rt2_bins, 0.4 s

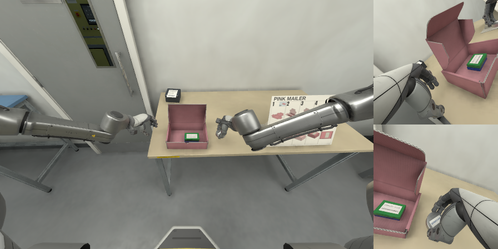R 580 -180 132, 6 21 -97, 97 -25 0, 44, tips 14 20 134, 26 78 135, 7 83 135, -11 76 132. L 628 206 99, 13 -18 -97, -87 45 -20, 50, tips 13 -19 134, 24 -85 135, 7 -85 136, -12 -85 132. Base. Head 0 45. Camera 137 0 636, 71 0 -71, 0 -100 0

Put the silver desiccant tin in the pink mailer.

0 122 205 121 129 127 162 184 128 128 128 128 128 128 128 128 128 128 128 128 155 125 118 116 108 78 146 129 127 128 128 131 128 128 131 128 128 130 128 128 128 128 128 128
